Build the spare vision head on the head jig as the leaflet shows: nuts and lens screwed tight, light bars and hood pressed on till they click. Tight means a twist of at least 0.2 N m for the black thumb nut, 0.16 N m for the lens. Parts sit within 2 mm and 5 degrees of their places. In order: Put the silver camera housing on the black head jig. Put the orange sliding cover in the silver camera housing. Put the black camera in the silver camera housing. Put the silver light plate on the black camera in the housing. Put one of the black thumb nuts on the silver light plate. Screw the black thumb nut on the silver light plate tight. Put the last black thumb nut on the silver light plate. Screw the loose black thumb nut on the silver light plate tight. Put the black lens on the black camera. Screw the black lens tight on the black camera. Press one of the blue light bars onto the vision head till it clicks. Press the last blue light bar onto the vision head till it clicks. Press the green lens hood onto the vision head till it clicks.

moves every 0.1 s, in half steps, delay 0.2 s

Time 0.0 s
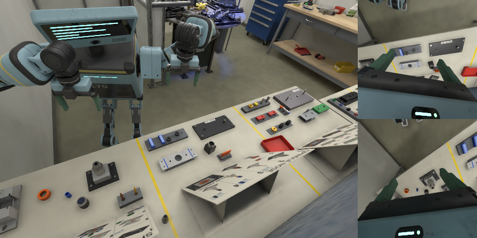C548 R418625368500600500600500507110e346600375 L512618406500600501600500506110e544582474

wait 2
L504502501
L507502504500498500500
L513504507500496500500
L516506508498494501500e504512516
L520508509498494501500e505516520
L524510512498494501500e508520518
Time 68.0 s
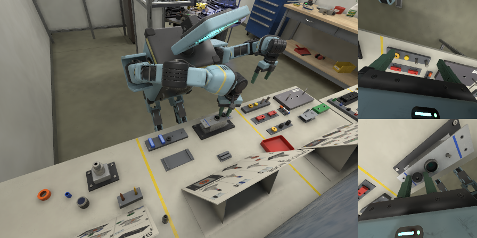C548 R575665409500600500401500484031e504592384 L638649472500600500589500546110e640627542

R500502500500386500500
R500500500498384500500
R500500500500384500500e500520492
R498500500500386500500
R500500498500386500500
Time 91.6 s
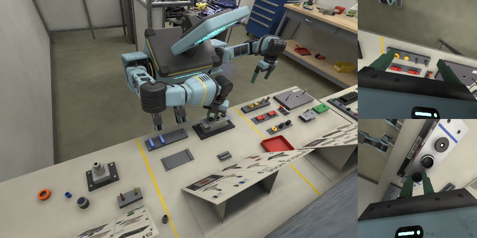C548 R556664400500600500592500461023e485604368 L638648472500600500589500546110e640627542

R502504500500618500500e501474511
R502504500500618500500
R502504500500618502500
R502504500500618502500e502466517
R502502500500618500500
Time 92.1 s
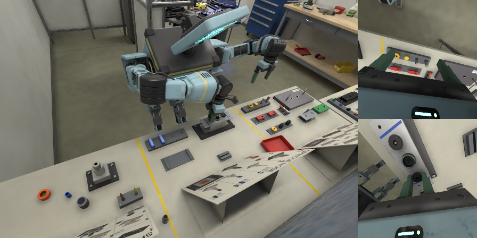C548 R556664400500600500508500400023e485597370 L638648472500600500589500546110e640626542

R502502500500618500500
R501502502500616500500
R501502502500616502500
R501502502500618502500e508464527
R501502502500616500500
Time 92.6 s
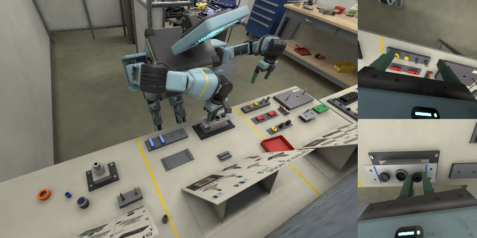C548 R556665400500600501415501447023e485588375 L638648472500600500589500546110e640626542

R501502502500616500500
R501502502500616502500e512462536
R501502502500610502514
R501502502500568500508
R501502502502524500500
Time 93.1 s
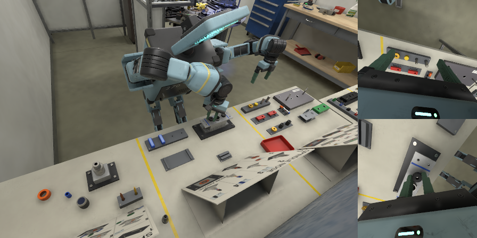C548 R556665400501600500414500551023e487579382 L638648472500600500589500546110e640626542

hold
R500500500500500500500
hold
hold
hold
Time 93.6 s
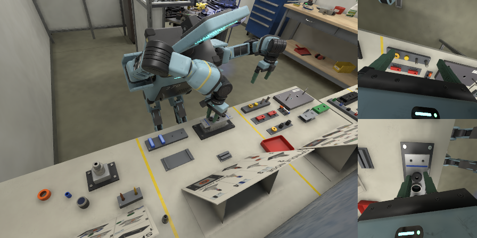C548 R556665400501600501434500575031e487576385 L638649472500600500589500546110e640626542

R498500500500452500500e493532469
R498500500500404500500e486566441
R499500496500384500500
R499500496500384500500
R500500500500384500500
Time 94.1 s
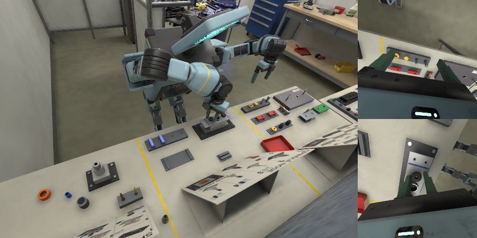C548 R556665401500600501412500547031e486583379 L638649472500600500589500546110e640627542

R500500502500386500500
R501502504500384498500
R502502500500384498500
R500500500500384500500
R499500504502384500500e502524490
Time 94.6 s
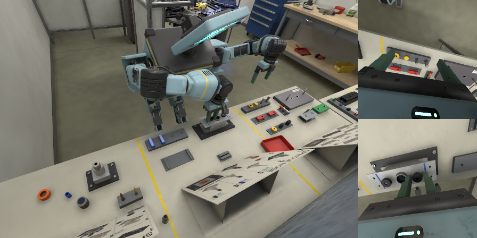C548 R556665400500600500411500454031e485594372 L638648472500600500589500546110e640627542

R500500502500382500500
R500500498500384500500
R500502498500384500500
R500502498500384500500e498522491
R500500500500384500500
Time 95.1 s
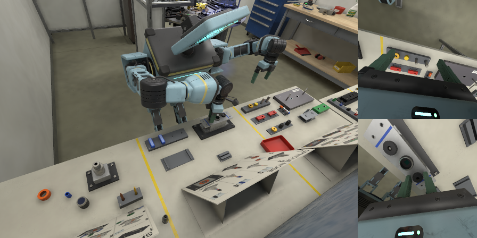C548 R556665400500600500511500401031e485601369 L638649472500600500589500546110e640626542

R500500502500384500500
R500500500502384500500e501522494
R500500500500384500500
R500500500500382500500
R500500500500384500500e500510498
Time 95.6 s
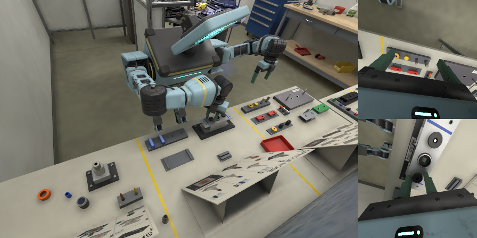C548 R556665400500600500593500463031e485608367 L638649472500600500589500546110e640626542

R502502500502390500500e500500500
R501502502500392500500
R500500502500390500500
R500500502500386500500e502512499
R501500504502384500500
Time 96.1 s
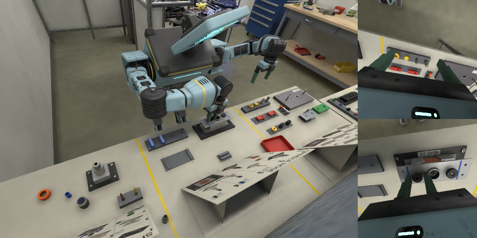C548 R556665400500600500578500563031e486611366 L638648472500600500589500546110e640626542

R500500502500388500484
R498500500500424500500
R500500500500468500500
hold
hold
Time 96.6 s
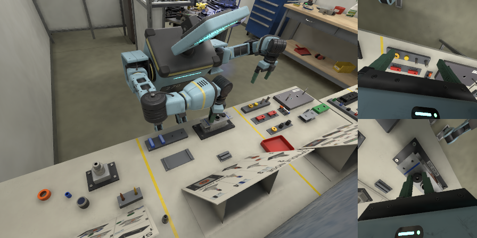C548 R556665400501600500493500600024e486615365 L638649472500600500589500546110e640627542

hold
R500500500500548500500
R500500500500596500500e499480504
R500500500500614500500
R500500500500616500500
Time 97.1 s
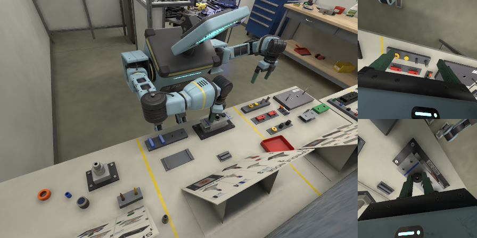C548 R556665400501600500504500600024e486615365 L638649472500600500589500546110e640627542

R500500500500616500500
R500500500500616500500
R500500500500616500500e497480503
R500500500500616500500
R500500500500616500500e499476506
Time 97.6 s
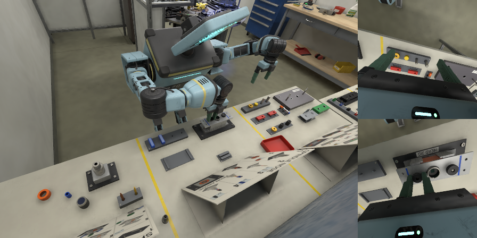C548 R556665400501600500594500534024e486610366 L638648472500600500589500546110e640627542

R500500500500616500500
R500500500500616500500
R500500500500616500500e500476508
R500498500500616500500
R500498500500616500500
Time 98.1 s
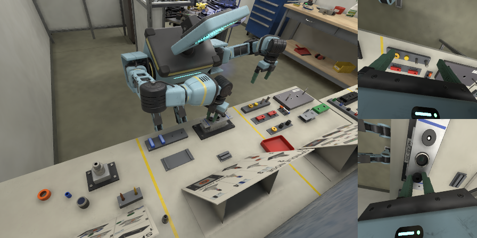C548 R556665400500600500574500433024e485604368 L638649472500600500589500546110e640626542

R500498500500616500500e499468512
R502498500500616500500
R502498500500616500500
R502498500500616500500
R502498500500616500500e502468517
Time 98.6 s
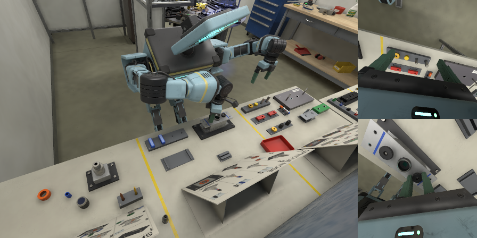C548 R556665400500600500475500403024e485597370 L638648472500600500589500546110e640626542

R502498500500616500500
R501498502500616500500
R501498502500616500500e502462523
R501498502500616500500
R501498502500614500500
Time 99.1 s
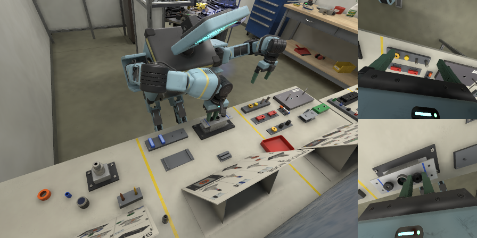C548 R556665400500600500403500476024e485589375 L638648472500600500589500546110e640626542

R501498502500616500500
R501498502500608500514
R501498502500568500507
R500498500500524500500
hold
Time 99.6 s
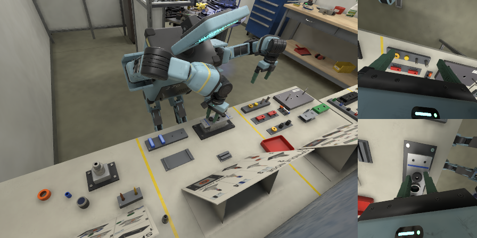C548 R556665400500600500429500570036e487580382 L638649472500600500589500546110e640626542

hold
hold
hold
R500500500500450500500
R498500500500402500500e493548461
R499502498500386500500
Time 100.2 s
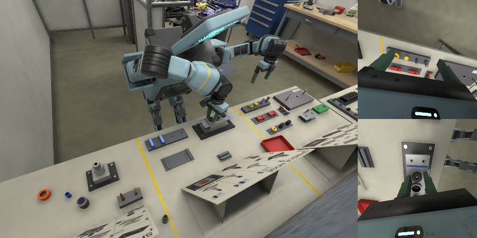C548 R556665400500600500432500573031e487579382 L638649472500600500589500546110e640626542

R500502498500384500500
R502500500500384500500
R500500500500384500500
R499502504500382500500
R500502502500382500500e500528485
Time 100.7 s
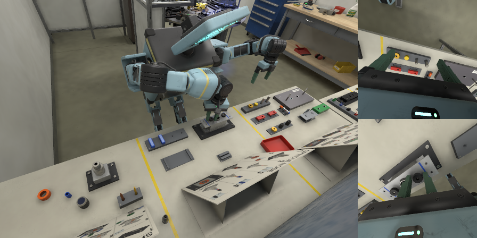C548 R556665399500600500402500482030e485590374 L638649472500600500589500546110e640626542

R500500500502384500500
R501500502502382500500
R500502500500384500500
R500500500500384498500e500522492
R500500500500384498500
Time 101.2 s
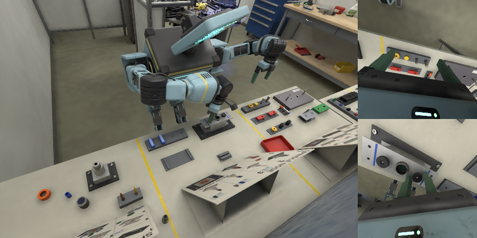C548 R556665400500600500471500404031e485599370 L638649472500600500589500546110e640626542

R500500500500384500500
R500502500500382500500
R500502500500382500500e501522494
R500500500500384500500
R500498500500384500500
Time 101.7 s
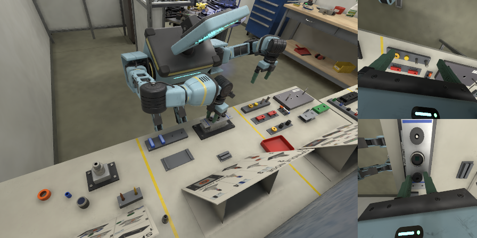C548 R556665400500600500572500430031e485606367 L638649472500600500589500546110e640626542

R500502500500384500500e503518497
R500502500500384500500e500508498
R500500502500388500500e502502500
R500500502500392500500
R500500500500390500500
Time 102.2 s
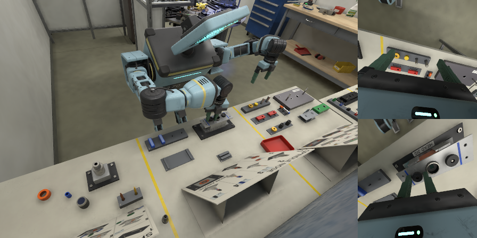C548 R556665400501600500595499531031e485610366 L638648472500600500589500546110e640626542

R500500500500386500500e502512499
R500502502500384502500
R500500500500386502484
R500500500500422500500
R500500500500468500500
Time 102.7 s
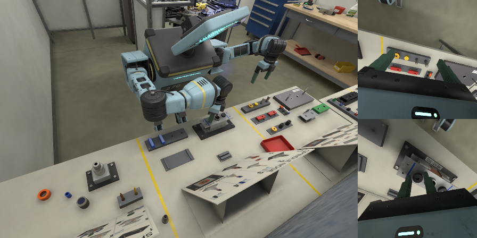C548 R556665400500600500521500598031e486613366 L638649472500600500589500546110e640627542

hold
hold
hold
R500502500500548500500e500490502
R500502500500598500500
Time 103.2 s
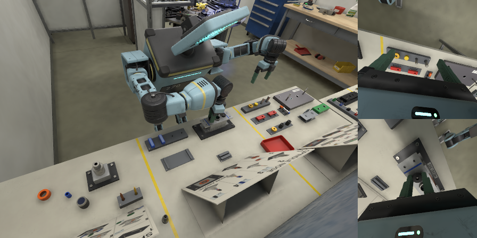C548 R556665400500600500485500599023e486615365 L638649472500600500589500546110e640627542

R500500500500616500500
R500500500500616500500e499480504
R500500500500616500500
R500500500500618500500
R500500500500616500500
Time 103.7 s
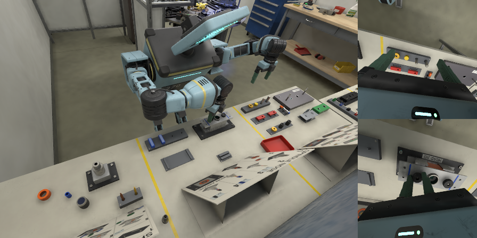C548 R556665400500600500568500573023e486612366 L638648472500600500589500546110e640627542

R500500500500616500500e499476506
R500500500500616500500
R500500500500618500500
R500500500500618500500
R500500500500616502500e500474508
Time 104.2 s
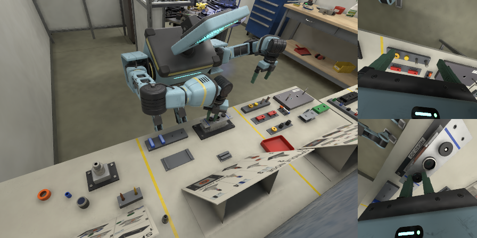C548 R556665400500600500599500484023e485606367 L638649472500600500589500546110e640626542

R500500500500616502500
R500500500500618500500
R500500500500616500500e500474510
R500500500500616500500
R500500500500616500500e500468515
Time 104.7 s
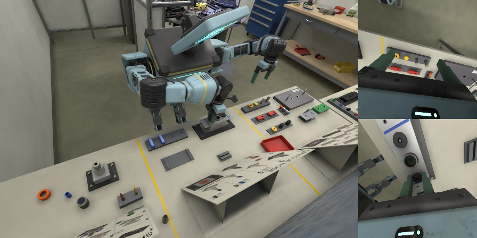C548 R556665400500600500520500402023e485600369 L638649472500600500589500546110e640626542

R500500500500616500500
R500498502500618502500
R501498502500618502500
R501498502500616500500e503464521
R501498502500616500500
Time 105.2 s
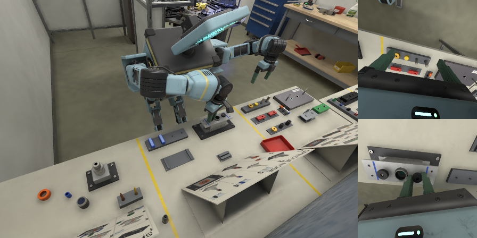C548 R556665400500600500422500437023e485592372 L638649472500600500589500546110e640626542

R501498502500616500500
R501498502500616500500
R501498502500616502500e508460533
R501498502500610500514
R501498502500568500507
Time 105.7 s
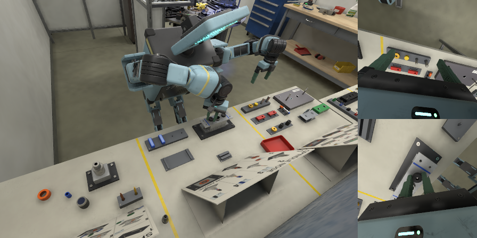C548 R556665400500600500404500529023e486584378 L638648472500600500589500546110e640626542

R500498500500524500500
hold
hold
hold
hold
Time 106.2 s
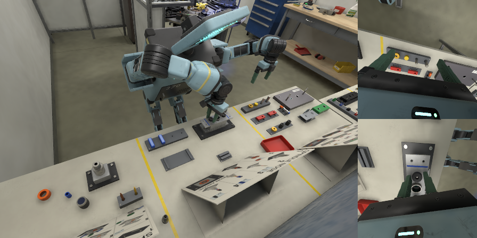C548 R556665400501600500432501573030e487578383 L638649472500600500589500546110e640626542

R500500500500452500500
R500502500500404500500e494552457
R500502500500384500500
R499502498500384500500
R500500500500384500500
R500500500500384500500
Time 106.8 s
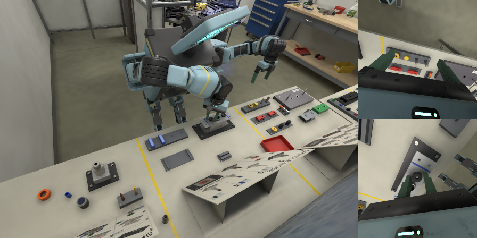C548 R556665400500600500403500525030e486586376 L638648472500600500589500546110e640626542

R501500502500382500500
R500500500500384500500e498528485
R500500500500384500500
R501502504500384500500
R500502502500384500500e500526490
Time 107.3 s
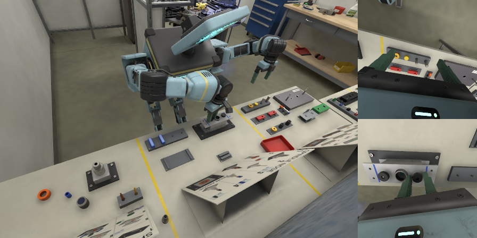C548 R556665400500600500433500426030e485595371 L638648472500600500589500546110e640626542

R500500500502384500500
R500500498500384500500
R500502498500384500500e500524492
R500500500500384500500
R500500500500384500500
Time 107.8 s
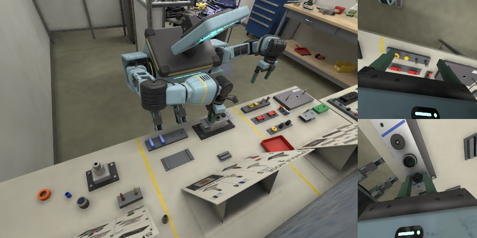C548 R556665400500600500535500406030e485603368 L638649472500600500589500546110e640626542

R500500500500382500500e500520494
R500500500502384500500
R500502500502384500500
R500502500500384500500e499508498
R500500502500388500500e498498500
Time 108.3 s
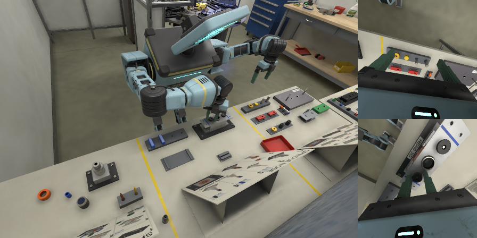C548 R556665400500600500599500487030e486609366 L638648472500600500589500546110e640626542

R500500502500392500500
R500500500500390500500
R500502500500386500500e502512499
R500500502500384500500
R500500500500386500484
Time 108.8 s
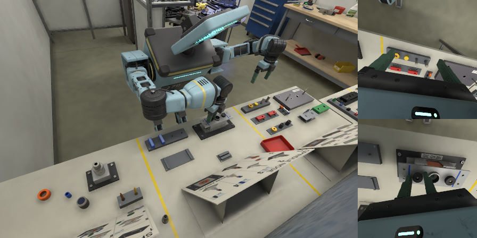C548 R556665400500600500560500580030e486612366 L638649472500600500589500546110e640626542

R500500498500422500500
R500500500500468500500
hold
hold
hold
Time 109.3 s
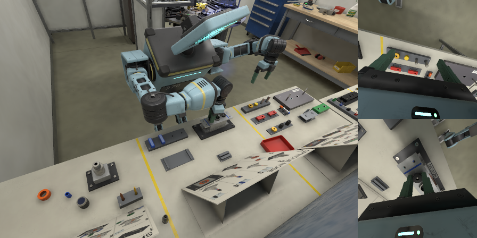C548 R556665400500600500486500599023e486615365 L638649472500600500589500546110e640626542

R500500500500550500500
R500500500500598500500e501482504
R500500500500614500500
R500500498500616500500
R500500498500616500500
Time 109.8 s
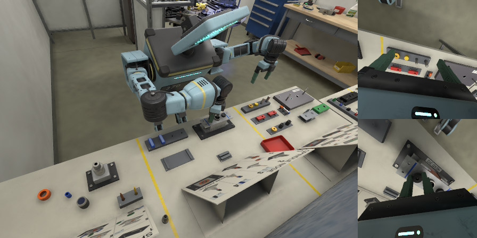C548 R556665400500600500532500595023e486613366 L638649472500600500589500546110e640626542

R500500498500616502500e499480504
R500500498500618502500
R500500500500618500500e497474505
R500500500500618500500
R500500500500616502500
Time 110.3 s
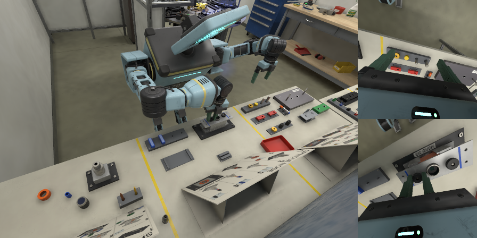C548 R556665400500600500599500515023e485609366 L638648472500600500589500546110e640626542

R500500500500616502500
R500500500500616502500e498474508
R500500500500616502500
R500500500500616502500
R500500500500618500500e499468512
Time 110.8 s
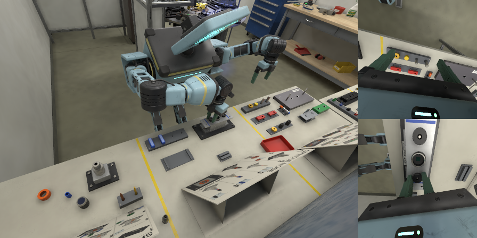C548 R556665400500600500560500420023e485603368 L638649472500600500589500546110e640626542

R500500500500618500500
R500498502500616500500
R500498502500616500500
R500498502500616500500e502468517
R500498502500616500500
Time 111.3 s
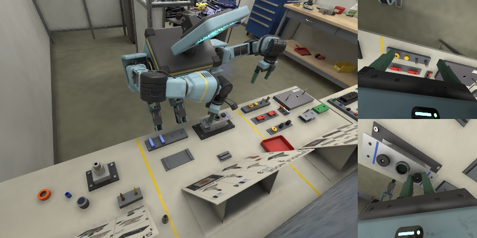C548 R556665400500600500456500410023e485595371 L638649472500600500589500546110e640626542

R500498502500616500500
R501498502500618500500e504464524
R501498502502618500500
R501498502502616500500
R501498504500616502500
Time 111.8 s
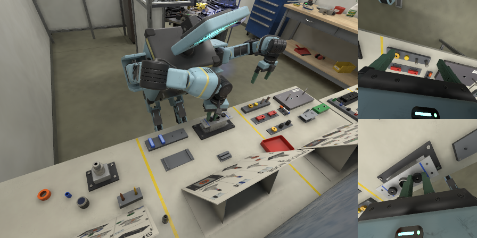C548 R556665400500600500400500498023e485587376 L638649472500600500589500546110e640627542

R501498504500608502515e510462533
R501498504500568500508
R501498502502524500500
hold
R500500498500500500500
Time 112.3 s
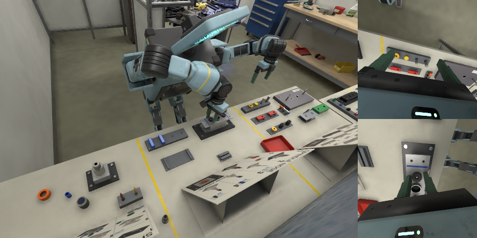C548 R556665400501600500431501572031e487578383 L638648472500600500589500546110e640626542

hold
hold
hold
hold
R500500500500452500500
R500500500500404500500e492552457
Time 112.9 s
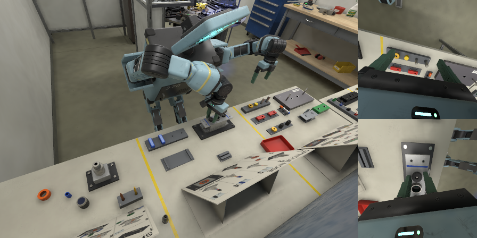C548 R556665400500600500432500574031e487578383 L638649472500600500589500546110e640626542

R500500498500384500500
R499502498500384500500
R500500500500384500500
R500500500500384500500
R501502504502384499500e498530483
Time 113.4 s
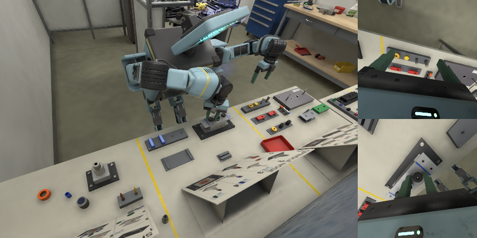C548 R556665400500600500400500504031e486588375 L638649472500600500589500546110e640626542

R500502502500382498500
R500500502500382500500
R501502504500382500500
R502502500500384500500
R500500500500384500500e500522492
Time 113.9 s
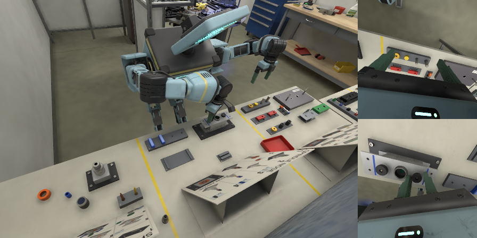C548 R556665400500600500451500413031e485597370 L638648472500600500589500546110e640626542

R498500500500384500500
R498500500500384500500
R500500500500382500500
R500502500500382500500e503516497
R500502500500384500500
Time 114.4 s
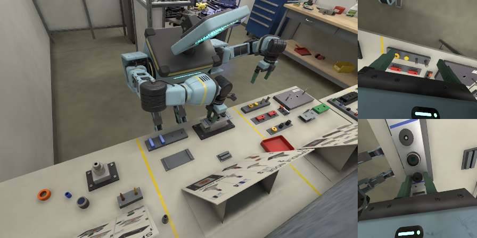C548 R556665400500600500544500410031e485604368 L638649472500600500589500546110e640626542

R500500500500384500500
R500500500500384500500
R500500500500386500500e503518497
R500500502501388502500e502500500
R501502502500390502500
